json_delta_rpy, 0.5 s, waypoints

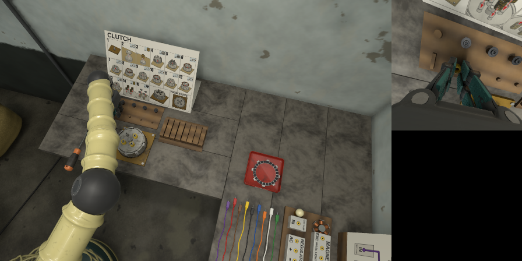R 899 -13 38, 0 0 -100, 17 -99 0, 14. Base. Camera 543 -581 1071, 37 17 -91, 41 -91 0

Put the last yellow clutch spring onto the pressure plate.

{"arm": {"position": {"x": -4.1, "y": -6.5, "z": 25.6}, "rotation": {"roll": 0.1, "pitch": -0.1, "yaw": 0.0}, "grip": 0.00}}
